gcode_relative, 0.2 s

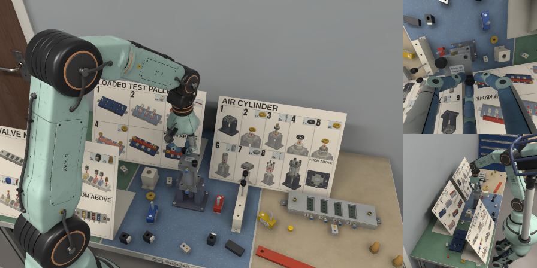R 386 -173 218, -1 0 -100, 64 77 -1, 17, tips 0 -17 146, 14 9 146, -15 7 146. Base. Camera -355 -417 979, 72 18 -67, 25 -97 0

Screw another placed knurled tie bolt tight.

G91 G1 X-0.2 Y0.3 Z-0.1 A0.5 B0.2 C23.4 S17.3
